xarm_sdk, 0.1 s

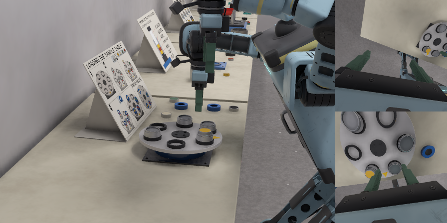R 388 26 152, 0 1 -100, -9 -100 -1, 57. L 387 418 384, 0 0 -100, 0 -100 0, 110. Base. Camera 468 1754 688, 1 -95 -31, -100 -2 2
right.set_servo_cartesian([387.7, 25.7, 152.1, -179.4, -0.2, -5.2])
right.set_gripper_position(438)
left.set_servo_cartesian([386.7, 417.9, 383.7, 180.0, -0.1, 0.0])
left.set_gripper_position(850)
base.move(0.0, 0.0, 0.0)

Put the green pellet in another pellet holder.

right.set_servo_cartesian([397.0, -27.0, 145.8, -179.7, -0.1, -5.2])
left.set_servo_cartesian([386.7, 418.0, 383.7, 180.0, -0.1, 0.0])
base.move(-0.2, -0.1, 0.0)
